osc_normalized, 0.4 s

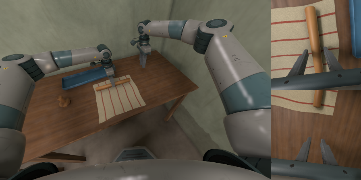R 749 -101 920, 0 0 -100, 94 34 0, 32. L 644 143 837, 1 0 -100, 94 35 1, 52. Base. Camera 133 -5 1376, 62 -4 -78, -6 -100 0

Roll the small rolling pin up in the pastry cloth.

[-0.012, 0.355, -0.028, 0.000, 0.000, 0.000, 0.50, 0.057, 0.304, 0.134, 0.000, 0.000, 0.000, 0.19, 0.000, 0.000, 0.000]
